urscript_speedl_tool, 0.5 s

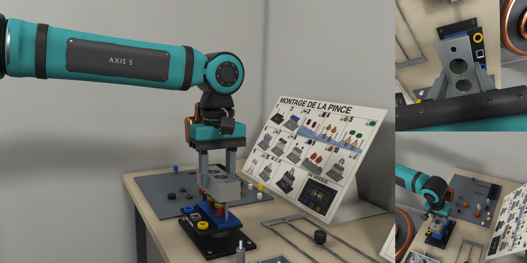R 40 235 655, 0 100 0, -93 0 -37, 48. Camera 364, 0 19 98, 100 1 0

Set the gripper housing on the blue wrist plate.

speedl(in_tool([0.001, 0.000, 0.073, 0.00, 0.00, 0.00]), a=5)
rq_move(167)
